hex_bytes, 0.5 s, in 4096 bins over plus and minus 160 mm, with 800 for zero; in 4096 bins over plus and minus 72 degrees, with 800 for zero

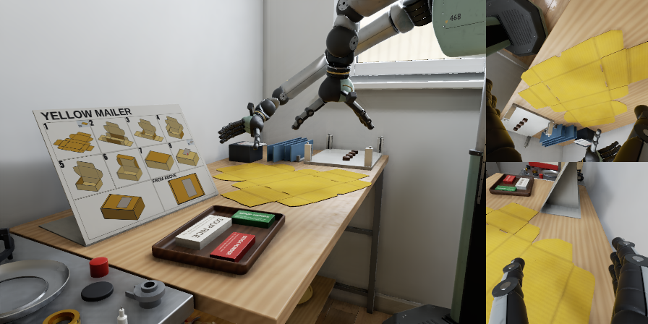R -17 180 1284, -50 49 -72, -86 -20 46, 126, tips 0 -75 145, 23 74 147, 0 74 147, -23 74 147. L 246 101 951, 0 96 28, -99 4 -11, 126, tips 0 102 125, 23 -102 129, 0 -102 129, -23 -102 129. Base. Camera 1138, 0 20 98, 100 1 0

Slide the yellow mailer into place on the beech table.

7A98258277D980A85100080080080080080080080080080080080080055D958E0B72274E56C000800800800800800800800800800800800800800800800
